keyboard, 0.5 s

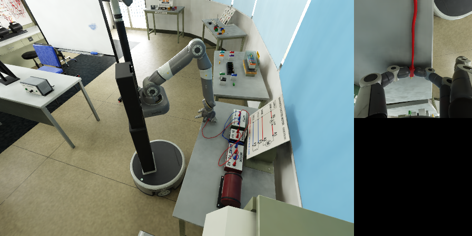R 252 1058 1050, 13 94 30, -84 -6 55, 7, tips 0 -18 156, 30 111 169, 0 12 159, -30 113 166. Base. Camera 1062, -2 70 71, 100 3 0

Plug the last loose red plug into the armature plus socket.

> r14 s2 x7 thumb 0 -5 3 index 0 -9 5 middle 0 7 6 ring 0 -12 6
